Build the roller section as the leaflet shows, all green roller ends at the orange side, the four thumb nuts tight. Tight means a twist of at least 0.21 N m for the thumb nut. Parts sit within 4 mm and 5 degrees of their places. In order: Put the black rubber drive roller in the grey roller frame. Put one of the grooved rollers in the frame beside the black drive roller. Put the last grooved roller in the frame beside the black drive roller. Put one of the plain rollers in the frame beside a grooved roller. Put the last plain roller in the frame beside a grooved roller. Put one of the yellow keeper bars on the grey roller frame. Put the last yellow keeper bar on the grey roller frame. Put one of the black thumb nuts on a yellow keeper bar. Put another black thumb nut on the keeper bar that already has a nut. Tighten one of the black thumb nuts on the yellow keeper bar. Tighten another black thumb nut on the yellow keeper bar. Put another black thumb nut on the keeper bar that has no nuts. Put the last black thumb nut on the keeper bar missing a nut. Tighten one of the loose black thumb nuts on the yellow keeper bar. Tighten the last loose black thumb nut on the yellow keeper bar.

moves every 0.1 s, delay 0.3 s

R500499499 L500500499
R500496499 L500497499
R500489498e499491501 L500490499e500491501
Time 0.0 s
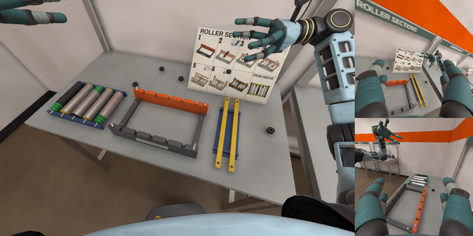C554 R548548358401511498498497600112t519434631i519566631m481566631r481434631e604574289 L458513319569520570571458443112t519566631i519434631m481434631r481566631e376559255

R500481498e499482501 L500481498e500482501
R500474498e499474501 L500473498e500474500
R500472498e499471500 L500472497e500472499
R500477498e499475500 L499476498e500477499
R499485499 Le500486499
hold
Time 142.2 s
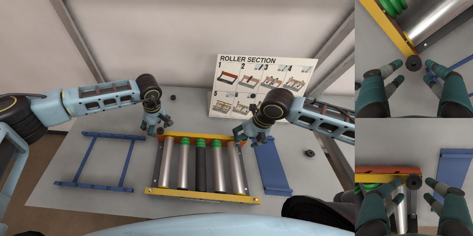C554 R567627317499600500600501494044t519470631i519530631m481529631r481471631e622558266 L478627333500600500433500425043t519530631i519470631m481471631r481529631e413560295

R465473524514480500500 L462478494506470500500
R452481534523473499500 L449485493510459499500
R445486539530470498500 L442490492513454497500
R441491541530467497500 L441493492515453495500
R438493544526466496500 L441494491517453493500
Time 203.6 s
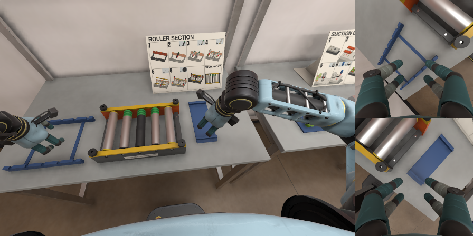C554 R530606325490596526566486574043t518470631i519530631m481530631r481471631e608564290 L392606311479592534567539437043t518530631i519470631m481471631r481529631e373546223

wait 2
R496503498499493499500
R490507496498484497500
R483512494496473494500
R478515492495464492500
R474518492494458491500
R472519491493455491500
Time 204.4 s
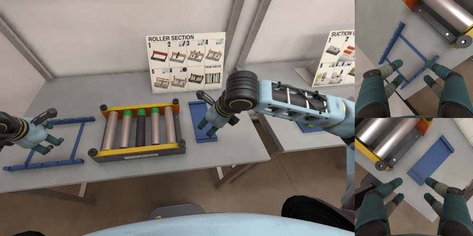C554 R528607324490596524558486580043t518470631i519530631m481530631r481471631e606565292 L391606311479591534567539437043t518530631i519470631m481471631r481529631e373546223

R471520491493454491500e469506522
R471519490493454491500e467504522
R472519491493455491500
R473519491493457492500
R479520493495466494500
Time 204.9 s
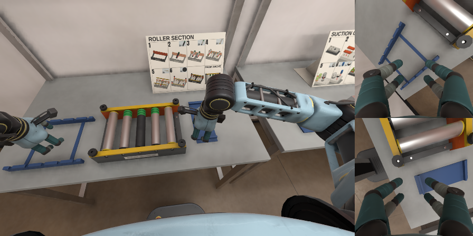C554 R517616321493599509498491600043t518470631i519530631m481530631r481471631e595568300 L392606311479592534567539437043t518530631i519470631m481471631r481529631e373546223

R486521494497476496500
R493522496
R498521497499494499500
R500515499500498500500
hold
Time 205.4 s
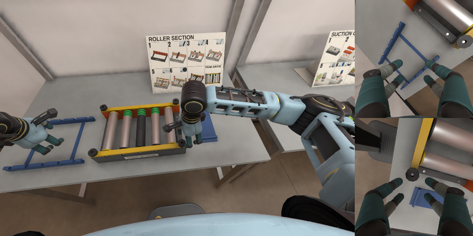C554 R509623318500600500457500590043t518470631i519530631m481530631r481471631e585571305 L392606311479592534567539437043t518530631i519470631m481471631r481529631e373546222

hold
hold
R501500499
hold
Rt500505500i500494500m500495500r500505500
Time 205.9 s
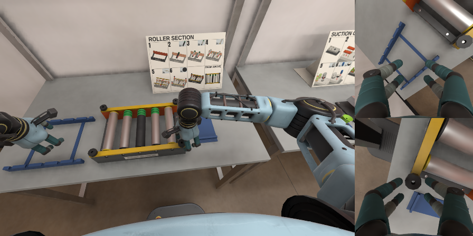C554 R509628318500600500454500589043t518470631i519530631m481530631r481471631e584572305 L392606311479592534567539437043t518530631i519470631m481471631r481529631e373546222

Rt500511500i500488500m500488500r500511500
R501500499500501500500t500512500i500488500r500511500
Rt500505500i500495500m500495500r500505500
R501499499500502500500t500504498i500493497m500493497r500507497
R501500499500503500500t500513494i500479491m500482492r500518492
R501500499500504500500t500521490i500468483m500471484r500530484
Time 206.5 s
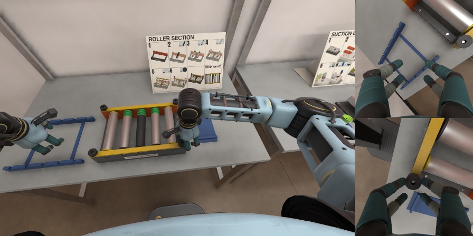C554 R509628318500600500454500589027t518478631i519521632m481519631r481480631e584573305 L392606311479592534567539437043t518530631i519470631m481471631r481529631e373546223

R502499499500505500500t500522490i500468483m500475486
R502499498500507501500t500524490i500466482m500482490r500518490
R502499498500511501500
R502499497500514501500
R502498497500516500500
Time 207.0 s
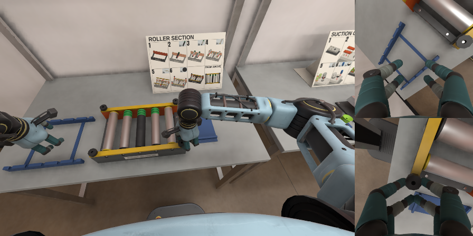C554 R509628318500600500459500591023t518480630i519519630m481505625r481495625e584573304 L392606311479592534567539437043t518530631i519470631m481471631r481529631e373546223

R502498497500517500500
R502499498500514500500
R501500499500498500500
hold
hold
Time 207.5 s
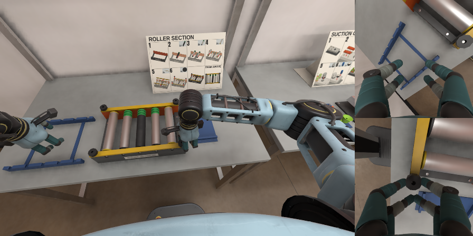C554 R509628317500600500477500597023t517480630i519519630m481505625r481495625e585574304 L392606311479592534567539437043t518530631i519470631m481471631r481529631e373546223

hold
hold
R501499499t501518494i499473488m500487493r500513493
Rt500506498i500490497m500495498r500505498
Rt500499500i500501500m500501500r500499500
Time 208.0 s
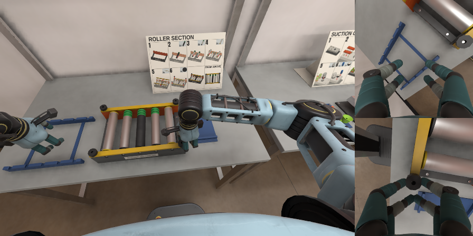C554 R509628317500600500471500596025t517479630i519520631m481506626r481494626e584574304 L392606311479592534567539437043t518530631i519470631m481471631r481529631e373546222

Rt500497500i500503500m500503500r500497500
Rt500495500i500505500m500505500r500495500
Rt501490500i500509500m500516503r500484503
Rm500518504r500482504
Rt501497501i500505500m500516504r500484504
Rm500510503r500490503
Rm500506502r500494502
hold
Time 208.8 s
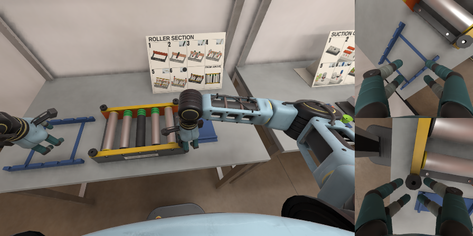C554 R509628317500600500471500596043t518469630i519529631m481521629r481479629e584574304 L392606311479592534567539437043t518530631i519470631m481471631r481529631e373546223

R501499499
R501497499
R501488499m500501500r500499500
R502476499
R504460501502500501500
R509448504505500502500
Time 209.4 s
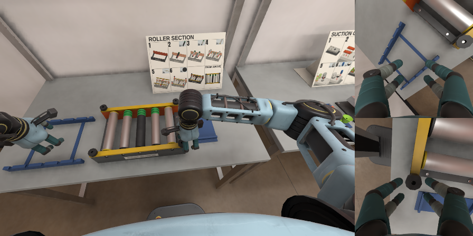C554 R509627317500600500471500596043t518471631i519530631m481529631r481471631e584574304 L392606311479592534567539437043t518530631i519470631m481471631r481529631e373546223

R521445510513500505500
R535450516520500508500
R546467522523500508500
R551484525521500507500
R546497523517500504500
